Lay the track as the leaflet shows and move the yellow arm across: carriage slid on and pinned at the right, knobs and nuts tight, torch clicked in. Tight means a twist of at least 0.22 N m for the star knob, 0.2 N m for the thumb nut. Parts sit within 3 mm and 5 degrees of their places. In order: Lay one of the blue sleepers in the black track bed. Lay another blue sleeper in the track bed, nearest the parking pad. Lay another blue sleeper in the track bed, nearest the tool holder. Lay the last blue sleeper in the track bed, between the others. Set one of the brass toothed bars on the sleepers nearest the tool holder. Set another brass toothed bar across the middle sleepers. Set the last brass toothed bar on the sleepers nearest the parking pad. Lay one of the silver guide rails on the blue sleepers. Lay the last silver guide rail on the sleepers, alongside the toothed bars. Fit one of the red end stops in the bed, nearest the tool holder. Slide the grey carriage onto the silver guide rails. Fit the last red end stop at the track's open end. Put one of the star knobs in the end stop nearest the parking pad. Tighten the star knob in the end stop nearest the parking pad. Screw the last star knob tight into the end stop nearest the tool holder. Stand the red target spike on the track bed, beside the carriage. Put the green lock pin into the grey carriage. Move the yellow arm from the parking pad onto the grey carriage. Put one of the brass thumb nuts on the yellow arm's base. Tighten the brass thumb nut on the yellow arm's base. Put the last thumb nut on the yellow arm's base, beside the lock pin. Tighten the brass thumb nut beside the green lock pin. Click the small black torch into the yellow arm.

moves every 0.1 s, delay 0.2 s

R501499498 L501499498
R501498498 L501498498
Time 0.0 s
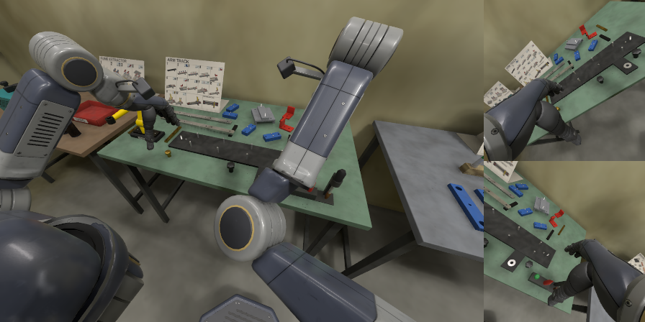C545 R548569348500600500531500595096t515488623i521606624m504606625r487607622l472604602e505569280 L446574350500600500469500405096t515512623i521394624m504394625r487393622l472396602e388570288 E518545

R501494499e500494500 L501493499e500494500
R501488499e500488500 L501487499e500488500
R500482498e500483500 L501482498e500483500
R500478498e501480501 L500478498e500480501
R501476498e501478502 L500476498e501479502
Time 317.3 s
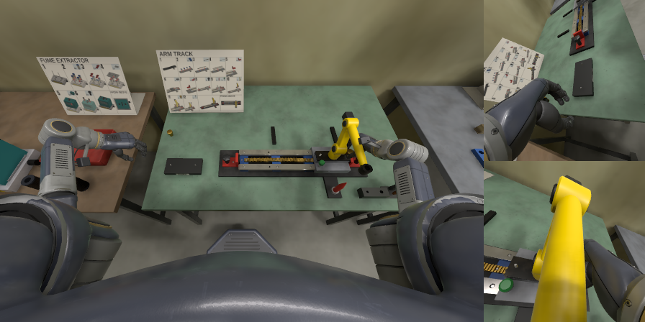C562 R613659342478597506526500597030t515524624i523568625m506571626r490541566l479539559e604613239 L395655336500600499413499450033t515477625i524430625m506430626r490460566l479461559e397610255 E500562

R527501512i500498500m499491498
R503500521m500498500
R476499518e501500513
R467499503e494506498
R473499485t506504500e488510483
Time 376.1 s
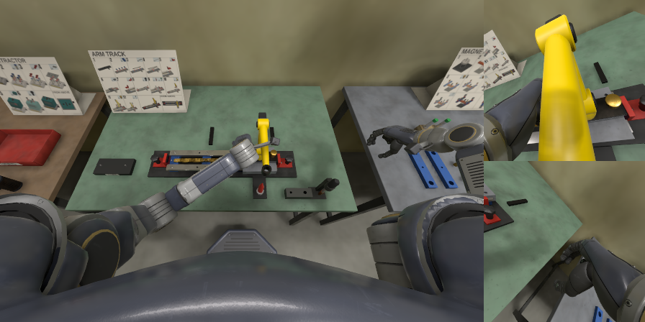C562 R629640335500600500474500597043t515518624i524576625m506575625r490541566l479539560e622588235 L511659343521598506525500403030t515475624i524431625m506430626r490460566l478461559e441626273 E500562

L473499480
L493499476t491494499i500499500
L520501486
L534501504t499499500
L526501517t501500500i500506499
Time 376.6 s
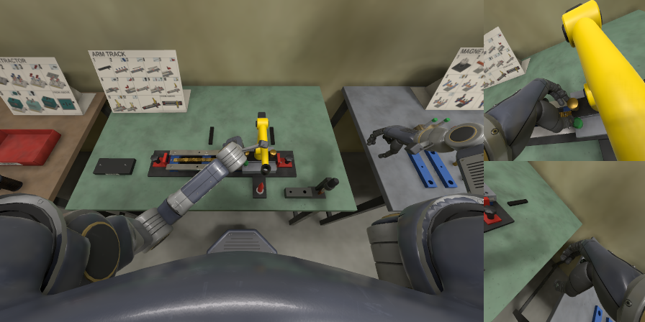C562 R629639335500600500474500597043t515518624i524576625m506575625r490541566l479539560e622588235 L503659340522597506525500403031t515475625i523427626m506432625r490460566l478461559e438630263 E500562

L506500521
L479498511e490500497
L464498494
L473499480
L493498476t491493498
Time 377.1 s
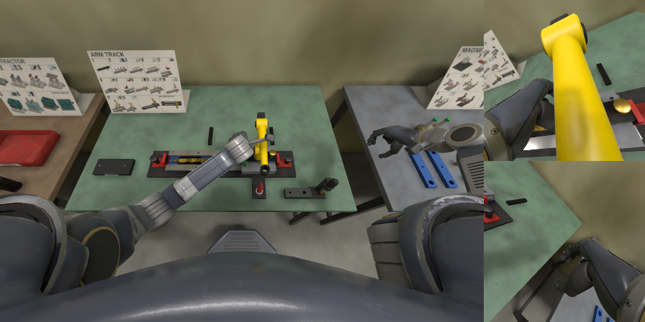C563 R628640335499600500474500597043t515518624i524576625m506575625r490541566l479539560e620588234 L505659346522597505524500403032t522479625i523431625m506431625r490460566l478461559e437626273 E500562

L520500486t497496499
L534501504t499499500i500501500
L527501517t501501500i501506499
L506500522
L479498511i500501500e490500496
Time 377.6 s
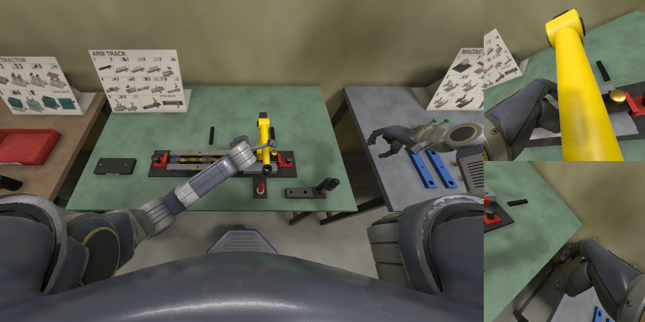C562 R629640335500600500474500597043t515518624i524576625m506575625r490541566l479539560e622588235 L510659342521598506525500403031t514475624i523430625m506428626r490460566l478461559e440627270 E500562

L464498493e486508472
L473499480t496498500i500499500
L493499476t492493499
L520500486
L534501504t500499500
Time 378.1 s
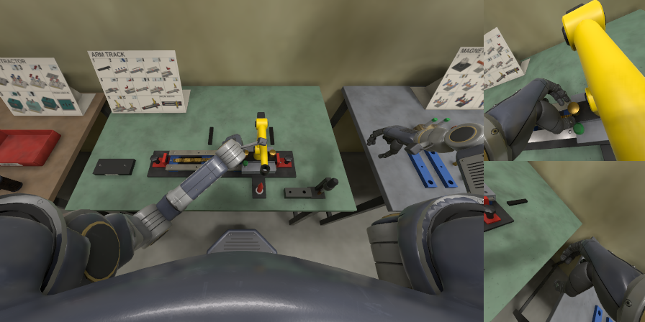C562 R628640335500600500474500597043t515518624i524576625m506575625r490541566l479539560e621588235 L501659343522597506525500403032t517478625i524432625m506431625r490460566l478461559e436629265 E500562

L527501517i500506500
L506500522
L478498511
L464498493e486509472
L473498479
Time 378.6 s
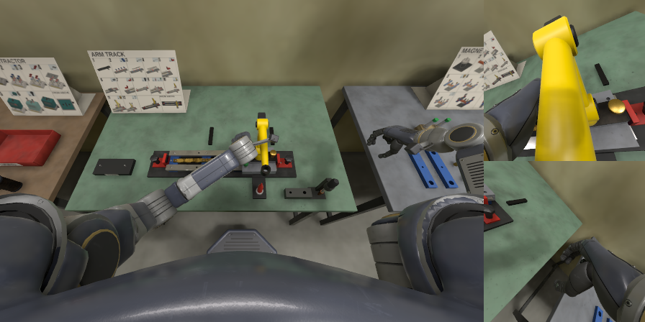C563 R629640335499600500474500597043t515518624i524576625m506575625r490541566l479539560e621588234 L510660346521598505525500403029t515475624i524431626m506431625r490460566l478461559e439625275 E500562

L493498476t491494499
L520501487
L535502504t499499500
L527501517t501500500i500506499
L508500522
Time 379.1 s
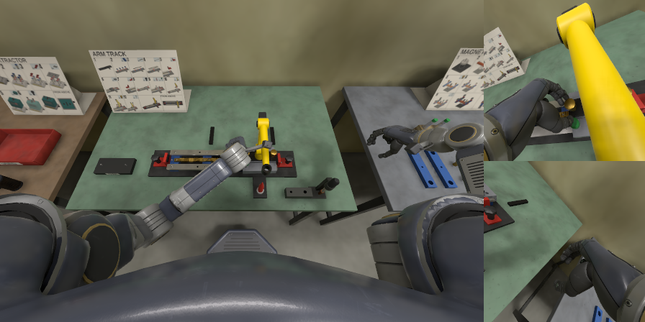C562 R629640335500600500474500597043t515518624i524576625m506575625r490541566l479539560e622588236 L507659341521597506525501403032t514475624i524427626m506430626r490460566l478461559e439629266 E500562

L497498516
Li500499500
hold
hold
hold
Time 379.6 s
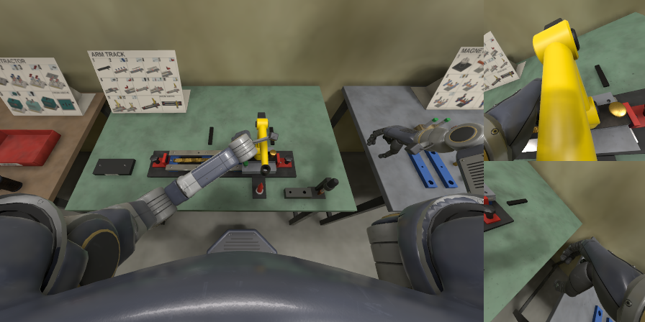C562 R629640335499600500474500597043t515518624i524576625m506575625r490541566l479539560e621588235 L510659348521598505525500403029t515475624i524432625m506431625r490460566l478461559e439625276 E500562

hold
L500500500
hold
hold
L480499494e490505486
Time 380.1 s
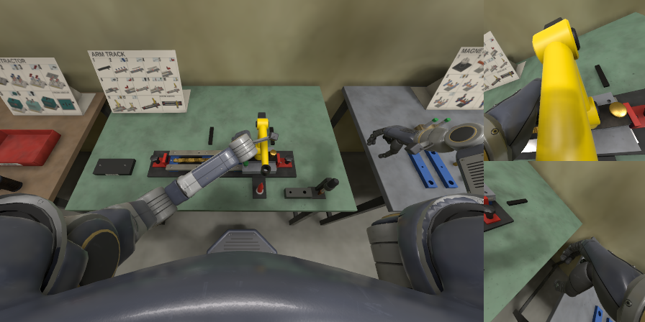C562 R629640335500600500474500597043t515518624i524576625m506575625r490541566l479539560e621588235 L510659348521598506524500403029t515475624i524431625m506431625r490460566l478461559e440625277 E500562

L465500488
L475500479
L493499476t491494499
L519500486t496496499
L533501503t499499500
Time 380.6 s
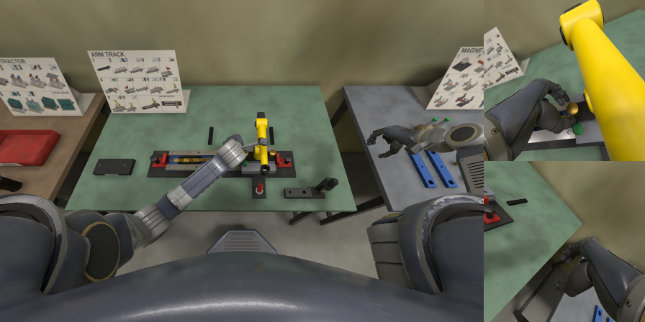C562 R629640335500600500474500597043t515518624i524576625m506575625r490541566l479539560e621588235 L501659342522597506525500403031t516477625i524431625m506431625r490460566l478461559e436629266 E500562

L525500517i500507499
L505499523
L479498512i500501500e490500497
L465498494e485508473
L473499479i500499500
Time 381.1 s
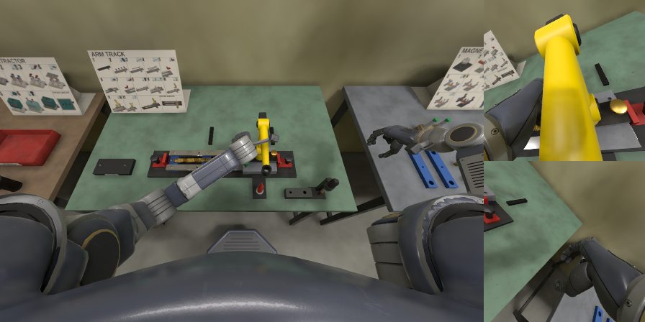C563 R629640335499600500474500597043t515518624i524576625m506575625r490541566l479539560e620588234 L509659347521598505525500403030t516476625i524432625m506431625r490460566l478461559e439625275 E500562

L492499475t491495499
L519500487t496496499
L534501504t499499500
L526500517i500507499
L505499522i500503500
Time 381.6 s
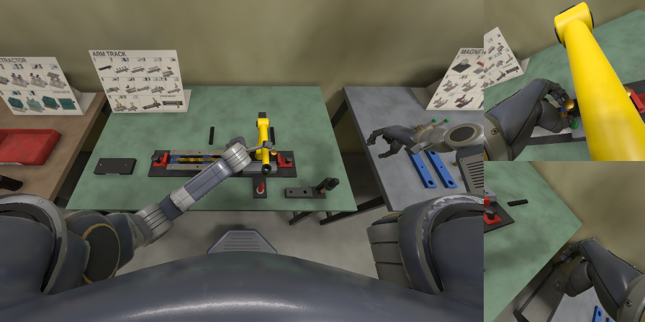C562 R629640335500600500474500597043t515518624i524576625m506575625r490541566l479539560e622588236 L505659341522597506525501403032t515475624i524426626m506432625r490460566l478461559e439629267 E500562

L478498511i500501500e490500496
L464498493i500499500e485509473
L474499479
L492499476t491496499
L519501487t496496499
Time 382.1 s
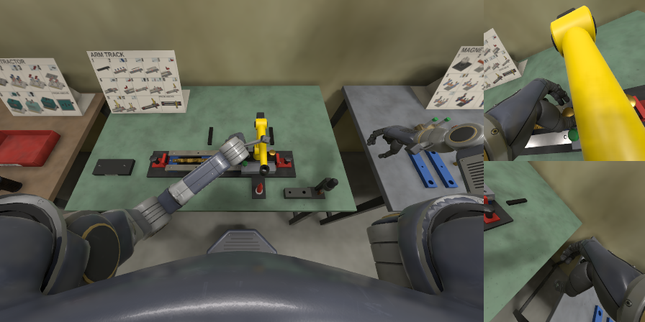C562 R628640335499600500474500597043t515518624i524576625m506575625r490541566l479539560e620588234 L502659344522597505525500403034t522481626i524432625m506431625r490460566l478461559e435627270 E500562

L534501504t499499500
L526500517i500507499
L507499521t501500500i500503500
L489499507i500501500
L483498488
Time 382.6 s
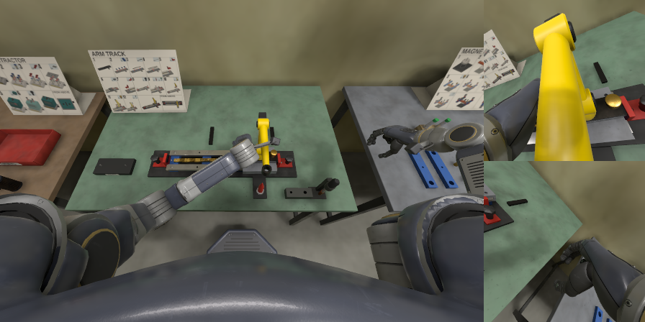C562 R629640335500600500474500597043t515518624i524576625m506575625r490541566l479539560e622588235 L511660344521598506525500403030t514475625i524431625m506430626r490460566l478461559e440626274 E500562

L487499487
L494499495
Lt499500500
hold
hold
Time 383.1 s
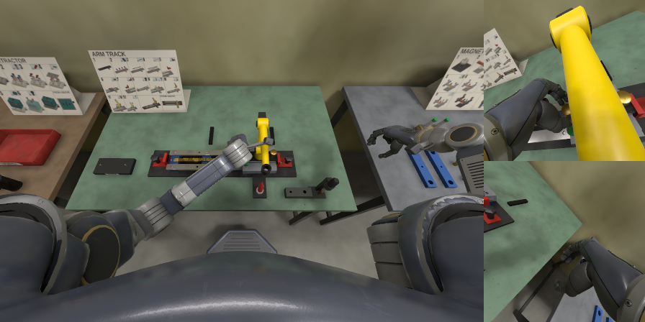C562 R629640335500600500474500597043t515518624i524576625m506575625r490541566l479539560e622588235 L506659344522597506525500403029t516475625i524432625m506431625r490460566l478461559e438627270 E500562

hold
hold
L498499498
hold
hold
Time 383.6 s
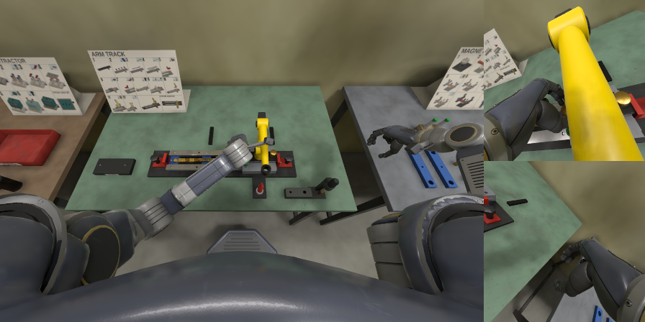C562 R629640335500600500474500597043t515518624i524576625m506575625r490541566l479539560e621588235 L506659343521598506525500403029t515476625i524432625m506431625r490460566l478461559e438627270 E500562

Lt500495500i500504500m500504500
Lt500494500i500505500m500505500
Lt500497500m500505500
Lt500500499i500505500m500505500
Li500505500m500501500
Li500505500
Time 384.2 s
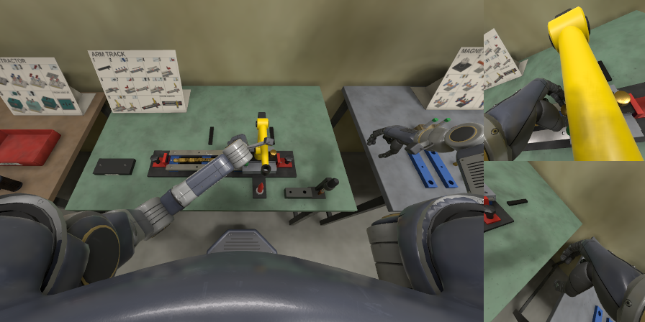C562 R629640335500600500474500597043t515518624i524576625m506575625r490541566l479539560e621588235 L506659343521598506524500403023t515474625i524436625m506436626r490460566l478461559e438627270 E500562

Lt501492498i499502499m500504498
L499499498t502477494i498508497m500510496r500499498l501500498
L499499498500502500500t502476493i498508496m500511495r500500497e497498503
L499499499500509500500t502474492i498511496m499512495l501499497
L498499500500518500500t502474491i498513495m499514494r500500497
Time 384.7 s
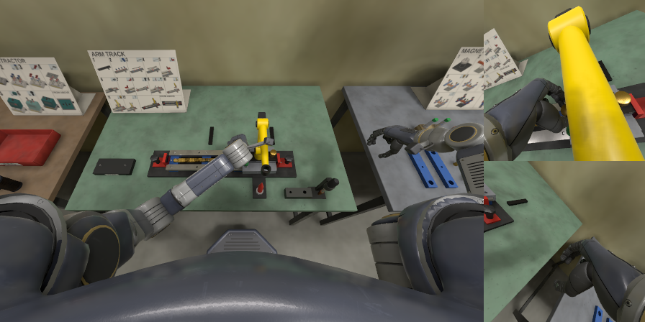C562 R629640335500600500474500597043t515518624i524576625m506575625r490541566l479539560e621588235 L506659343521598505524500403020t515472624i524439625m506437625r490460565l479461558e438627270 E500562

L498499500500522501500r500500497l501500498
L499499500500523501500t501471489i498514495m500514494l500500498
L499499500501523500500t499467486i497516494m500515493r500500497l500500498e486495505
L499499500501523500500t498464484i497517493m499516492l500500498
L499499500500523501500m499516492r500499497l500499498
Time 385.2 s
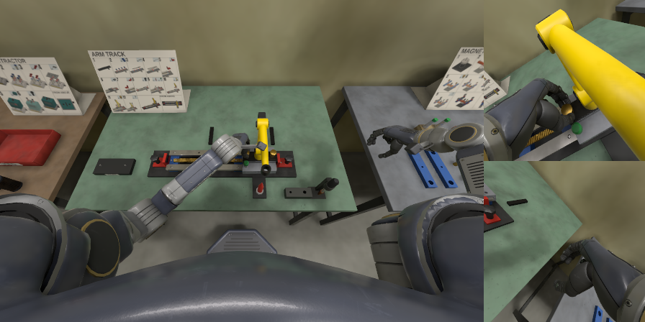C562 R629640335500600500474500597043t515518624i524576625m506575625r490541566l479539560e621588235 L506659343520598498489500401018t519472624i524439625m506439625r490460561l479460555e433627269 E500562

L499499500500522501500t496464484l500499498
L499499500500522500500r500499498l500499498
L499499500500521500500
L499499500500514500500t493465484r500499499l500499499
hold
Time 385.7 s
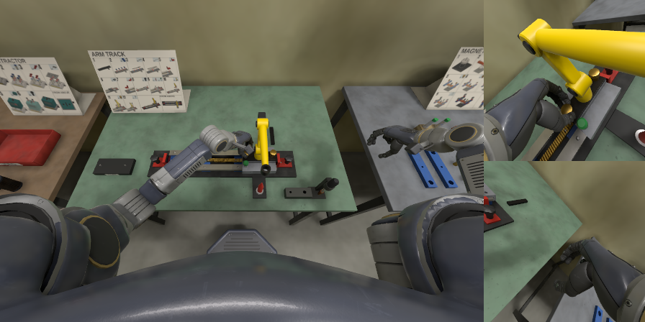C562 R629640335500600500474500597043t515518624i524576625m506575625r490541566l479539560e621588235 L506659343517598491449500414017t522471624i524439625m504440624r490459558l478459552e425623274 E500562

hold
Lt497474490i498513495m501511495r500499499
Lt496490498i499504499m501504499r500500499
Lt500501500i500499500m500499500r500501500
L499498498t499502500i500498500m500498500r500501501
Lt499503500i500497500m499496500
Lt499504500i500496500m499496500
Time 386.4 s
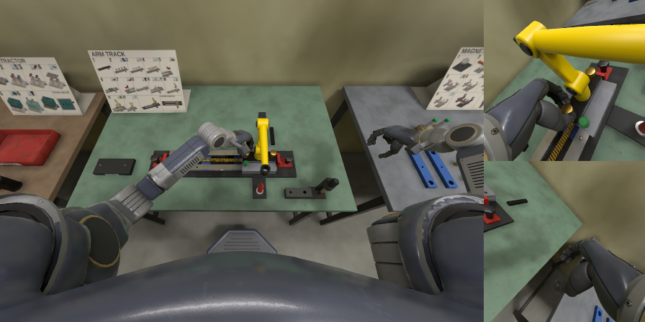C562 R629640335500600500474500597043t515518624i524576625m506575625r490541566l479539560e621588235 L506659344516598490443501418018t523472625i524438625m504440624r490458556l478458551e424621277 E500562

Lt496505500i500494500m501493500r500500503l500501501
Lt495502500r500501503l501503503
Lt494500500m502496501r500499505l501502506
Lr500500505l500501504
Lt497499500r500500504l500500502
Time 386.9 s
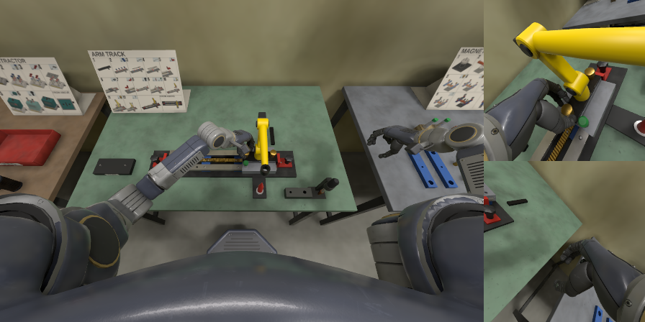C562 R629640335500600500474500597043t515518624i524576625m506575625r490541566l479539560e621588235 L506659343516598489442500418029t521477624i524432625m504433624r490459558l478459552e423621277 E500562

Lm501500500r500501503l500500502
hold
Lr500500502
Ll500500502
L499500499500497500500
L499500498500484500500
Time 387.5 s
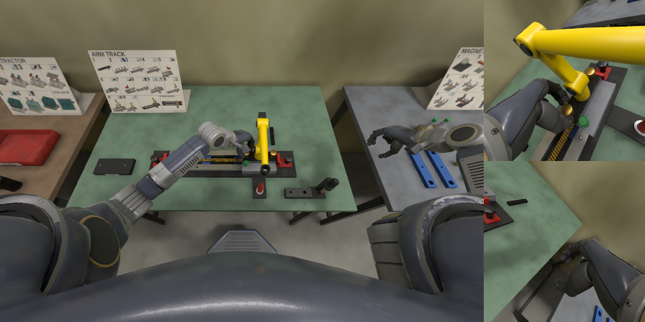C562 R629640335500600500474500597043t515518624i524576625m506575625r490541566l479539560e621588235 L506659343516598489442500418031t515476624i524431625m506431625r490460565l478460558e423620277 E500562

L499500497500470500500
L498499497500464500500e521513484
L498499497500462500500
L498500498500462501500
L499500498500465501500
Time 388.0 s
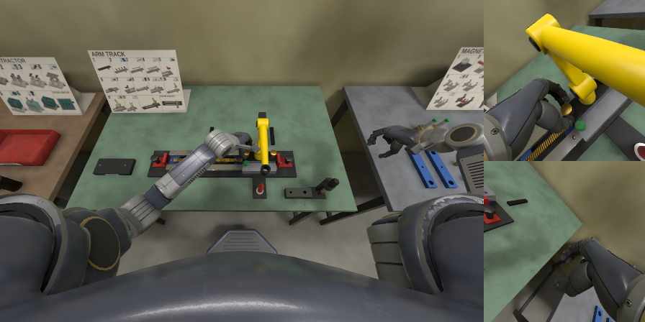C562 R629640335500600500474500597043t515518624i524576625m506575625r490541566l479539560e621588235 L506659343518598494470500405031t515476624i524431625m506431625r490460566l478460559e430625271 E500562

L499499498501478500500
L499499499501492500500
hold
hold
Lt500496500i500503500m500504500
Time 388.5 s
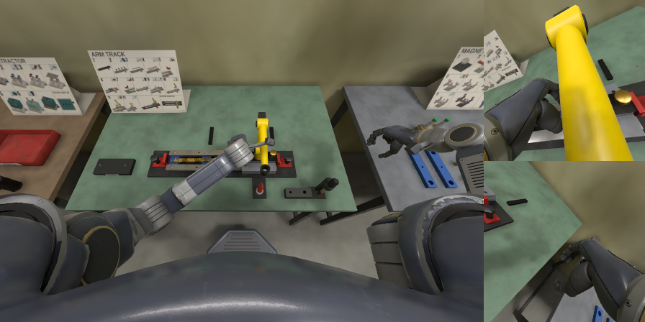C562 R629640335500600500474500597043t515518624i524576625m506575625r490541566l479539560e621588235 L506659343519598505525500403031t515476624i524431625m506431625r490460566l478460559e438627271 E500562

Lt500495500i500504500m500505500
Lt500495500i500504500m500505500
Lt500495500i500504500m500505500
Lt500501500i500504500m500501500
Lt500501500i500505500
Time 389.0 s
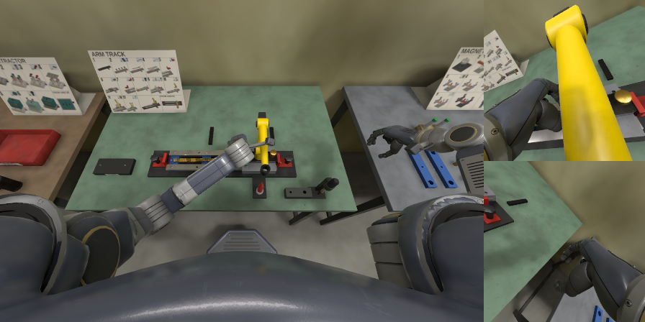C562 R629640335500600500474500597043t515518624i524576625m506575625r490541566l479539560e621588235 L506659343518598505524500403024t515473625i524434625m506435625r490460566l478460559e438627272 E500562

Lt501485496i499505498m500507497r500500499l501500499
Lt503471490i498510496m499513494r500500497l501500497
L499500498500501500500t503471489i498511496m499513494
L499500499500509500500m499513495r500500497e493499499
L498499500500518500500t504470488i498514495m499515494r500500497l500500498
L498499500500522500500t504469487i497515495m500516493l501500498
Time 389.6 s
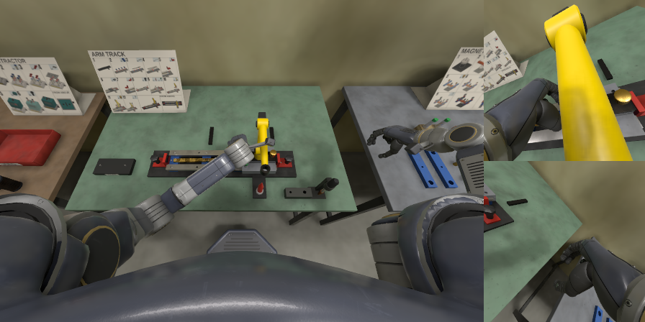C562 R629640335500600500474500597043t515518624i524576625m506575625r490541566l479539560e621588235 L506659343518598504522500402019t515470624i524436625m506437625r490460563l479460557e438627272 E500562

L499499500500523499500t502468486r500500497l501499498
L500499500500523499500t500466485i497516494m500515493r500500497l500499498
L501499499500523499500t498464483i497518493m500515492l500500498e485494507
L501499499500523500500t495464483m500515493r500499497l500500498
L501499499500523500500t493464483l500499498
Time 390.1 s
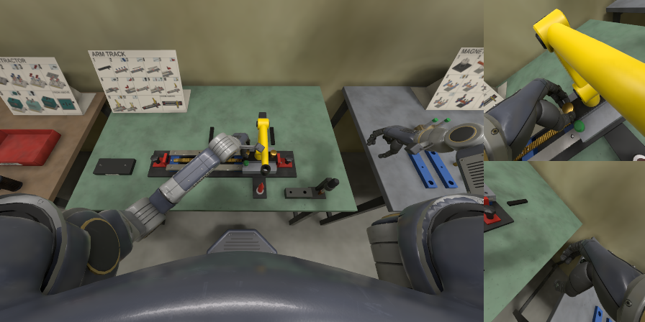C562 R629640335500600500474500597043t515518624i524576625m506575625r490541566l479539560e622588235 L505660343518598497481500402017t522470624i523436625m505439624r491460559l479459554e432626269 E500562

L502498498499523499500t490464483m500513494
L502498497499522499500t489464483r499499499
L501498497499514499500t487464483l500499499
hold
Lt485464482i499519493r500499499
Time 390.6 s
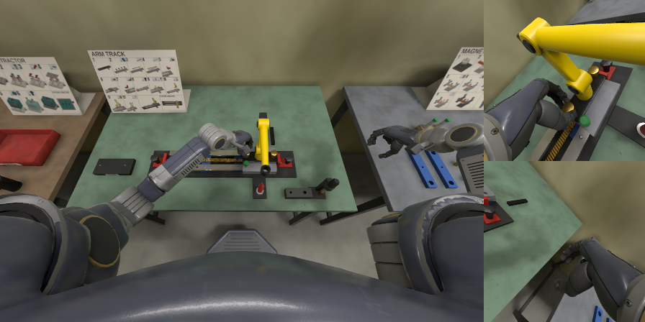C562 R629640335500600500474500597043t515518624i524576625m506575625r490541566l479539560e621588234 L505660343515598490445500417016t526469624i522436625m505441624r490459557l479459552e424621275 E500562

hold
Lt490471488i499514495m500509496
Lt495490498i499505499m500503499
Lt500501500i499499500m500499500r500501501
Lt500502500i499498500m501498500
Lt500503500i499497500m501496500
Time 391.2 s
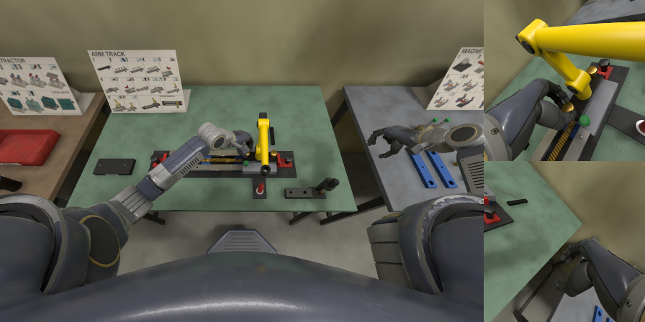C562 R629640335500600500474500597043t515518624i524576625m506575625r490541566l479539560e621588234 L506659343516598490443500418016t525469624i523435625m504441624r490458556l478458551e424621276 E500562

Lt500504500i499496500m500496500
Lt495506500i500494500m501493500r500501504l500502503
Lt493504500i501497500m501492501l500501503
Lt492502500i502501500m502494501r499499505l501502506
Lt494500500m501498501r500500505l500501504
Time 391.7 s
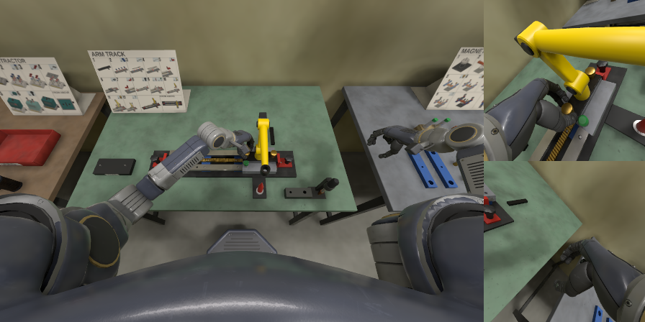C562 R629640335500600500474500597043t515518624i524576625m506575625r490541566l479539560e621588235 L506659343516598489443500418030t523475624i522429625m505433624r490459559l478459552e424621277 E500562

Ll500500503
Lt498500500r500501503l500500502
Lr500500502
Lt499500500
Lr500500501l500500501
L499500499500498500500
L499500499500485500500
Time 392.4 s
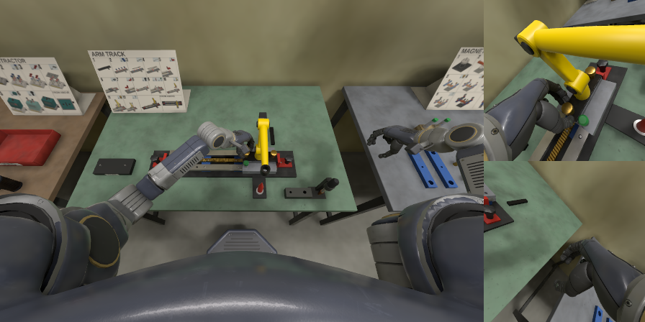C562 R629640335500600500474500597043t515518624i524576625m506575625r490541566l479539560e621588235 L506659343516598489443500418031t516476624i524431625m506430625r490460565l478460558e424621277 E500562

L499500498500470500500l501501501
L500499497500463500500
L500499496501462500500e522509491
L499500497501462501500e520504502
L499499499500464500500
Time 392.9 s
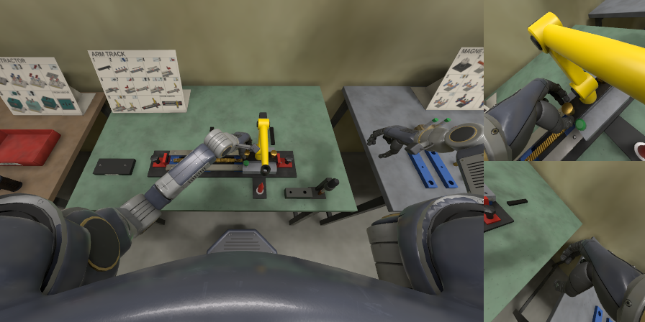C562 R629640335500600500474500597043t515518624i524576625m506575625r490541566l479539560e621588235 L506659343519598495476499403031t515476624i524431625m506430625r490460566l479461560e430626270 E500562

L499499499500478500500
L499500499501492501500
hold
L499499498500500500500
Lt500496500i500504500m500505500
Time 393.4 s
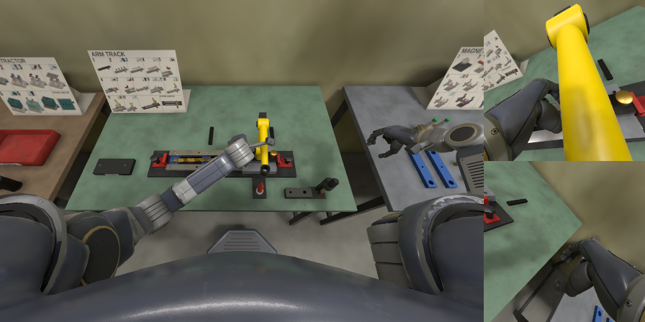C562 R629640335500600500474500597043t515518624i524576625m506575625r490541566l479539560e621588235 L506659343518598505524500403031t515476624i524431625m506430625r490460566l479461560e438627272 E500562

Lt500495500
Lt500495500i500505500m500506500
Lt500495500i500505500m500506500
Lt500501500i500505500m500506500
Lt500493498i499503499m500503498
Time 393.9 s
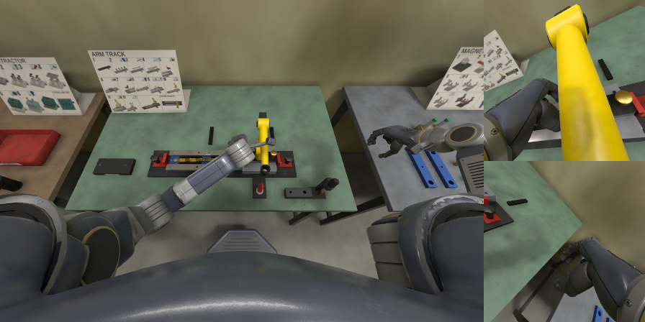C562 R629640335500600500474500597043t515518624i524576625m506575625r490541566l479539560e621588235 L506659343518598505525500403024t515473624i524434625m506434626r490460566l479461560e438627272 E500562

Lt502479493i498509497m499509495r500500497l500500498
Lt504465486i497514494m499515492
L499499499500502500500t504463483i497517493m499517491r500500497l501500497
L498499500500510500500i497518493m499518492r500500497l501499497
L498499500500518500500r500500497
L498499500500522499500r500500497l500500498
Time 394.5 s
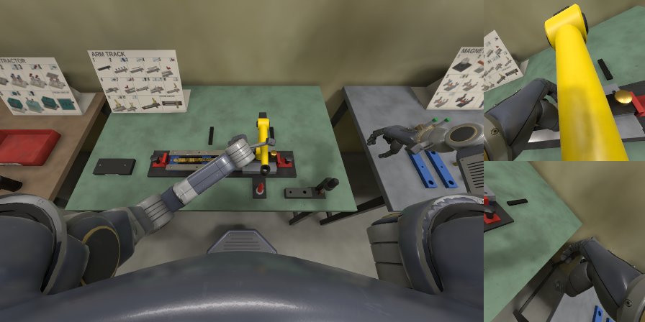C562 R629640335500600500474500597043t515518624i524576625m506575625r490541566l479539560e621588235 L506659343518598505524500403018t515470624i523437625m506437625r490460564l479461558e438627272 E500562

L498499500500523499500r500500497l500500498e486497498
L499499500500523500500
L500499499500523500500t496464483i499519493m501514493r500499497l500499498
L501499499500523499500
L501499499499523499500t492463483m501512494l500499498
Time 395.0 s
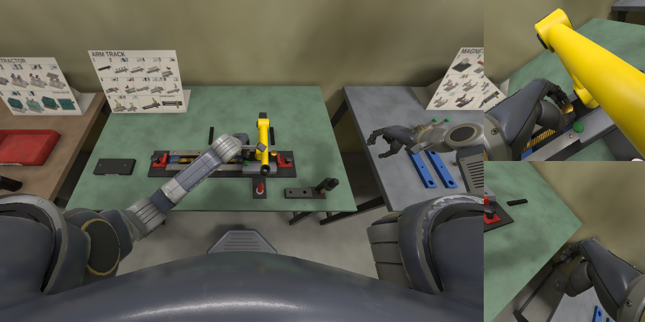C562 R629640335500600500474500597043t515518624i524576625m506575625r490541566l479539560e621588235 L506660343518598497485500401017t523470624i522436625m504440624r490460559l479460554e432626270 E500562

L501498499499523499500t491464483r500499499
L501498498500522499500e485487518
L501498498500514499500t488465483r499499499l500499499
hold
Lt484465483m502510495r499499499
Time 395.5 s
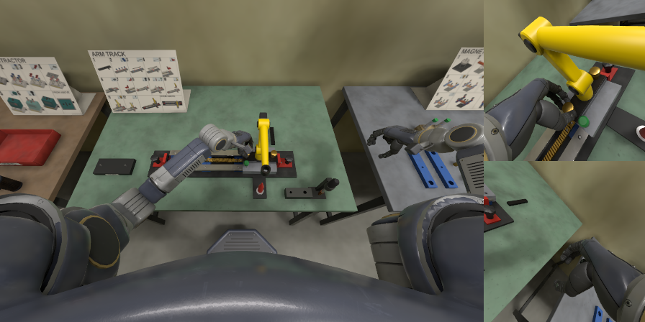C562 R629640335500600500474500597043t515518624i524576625m506575625r490541566l479539560e622588235 L506660343516598491450500414015t525469624i524436625m504442624r490459557l478459552e424621276 E500562

hold
Lt490471488i498515495m501508496
Lt495490498i499505499m500503499
Lt500501500i500499500m499500500
Lt500502500i500498500m500498500r500501500
Lt500503500i500497500m500496500
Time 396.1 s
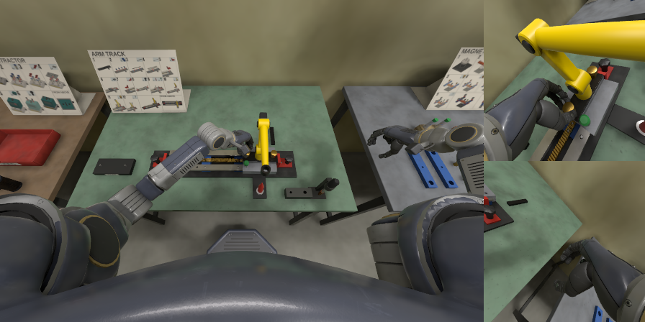C562 R629640335500600500474500597043t515518624i524576625m506575625r490541566l479539560e622588234 L506660343516598490444500417015t526469624i524435625m504442624r490458556l478458551e424621276 E500562

Lt500504500i500496500m500496500
Lt495507500i500494500m501490501r500502503l500502504
Lt492506500i500497500m501489501r500501506l500501503
Lt492504500m503490501l501502506
Lt494501500m502497500r500500503l501500503
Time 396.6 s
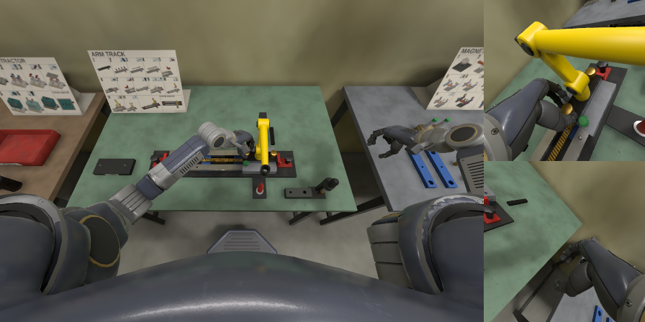C562 R629640335500600500474500597043t515518624i524576625m506575625r490541566l479539560e621588235 L506659343516598489443500418027t525474624i524430626m503436624r490459557l478459551e423620277 E500562

Lm502501500r500500502l500500503
Lt498500500r500500502l500500502
hold
Lr500500502
Lr500500502l501500501
R497499499500499500500t500497500i500503500m500503500 L499498499t499504500i500495500m500495500
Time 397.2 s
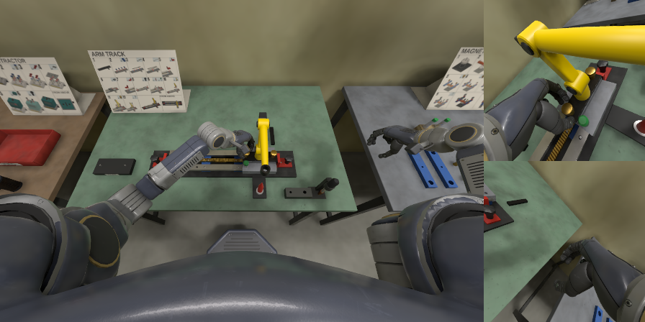C562 R629640335500600500474500597043t515518624i524576625m506575625r490541566l479539560e621588235 L506659343516598489443500418035t516478624i524429626m506429625r490460564l478460558e423620277 E500562

R487497500500493500500 L498489499
R477494502500486500500 L495479498i500496500m500496500r500500501l500501501
R471493503500482500500 L479481497501500501500
R469493502500481500500 L463488495502500502500
R469493499500481500500e502496511 L454495493502500503500e482503475
R471492496500481500500e503495509 L451500493502500503500e483502473
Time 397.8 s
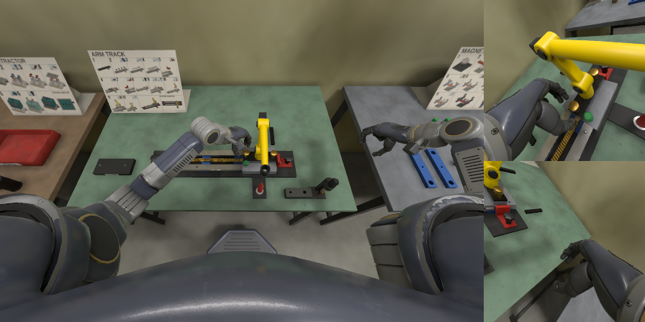C562 R621638336500600500457500590048t515515624i524578625m506578625r490541566l479539560e621588238 L502653343515598490443500418043t515482624i524424626m506424625r490460566l479461560e421620276 E500562

R474493492500481500500e501497507 L450502493502500503500e485502472
R476495487500481500500e500500503 L451502493501500503500
R479495482500481500500e500499499 L451502493501500504500
R480495478500481501500e500499496 L450502493502500504500
R481496475500481501500e500499494 L450502493502501504500
